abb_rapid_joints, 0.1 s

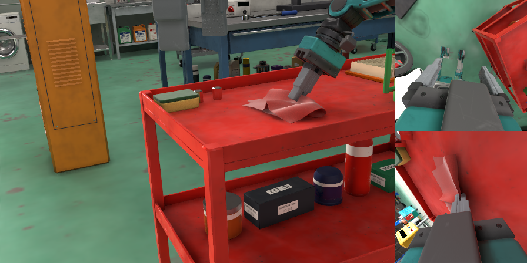R joints 37 94 -58 73 136 -60 10, 395 -571 843, 42 39 -82, -60 -55 -57, 2. L joints 114 0 -89 78 113 -96 79, 403 -74 1047, 0 0 -100, 0 -100 0, 94. Torso joints 123. Camera 215 338 1094, 40 -85 -33, -91 -40 -7
T_ROB_R: MoveAbsJ [37.3,94.5,-57.7,73.2,136.2,-60.4,10.5], vmax, fine, tool0;
T_ROB_R: g_MoveTo 2.2;
T_ROB_L: MoveAbsJ [113.8,0.4,-88.5,77.5,113.0,-96.5,78.8], vmax, fine, tool0;
T_ROB_L: g_MoveTo 94.0;
Set_torso [123.2];

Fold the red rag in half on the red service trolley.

T_ROB_R: MoveAbsJ [37.7,94.5,-56.1,74.7,132.3,-61.1,14.2], vmax, fine, tool0;
T_ROB_R: g_MoveTo 0.2;
T_ROB_L: MoveAbsJ [113.8,0.5,-88.5,77.6,113.0,-96.4,78.8], vmax, fine, tool0;
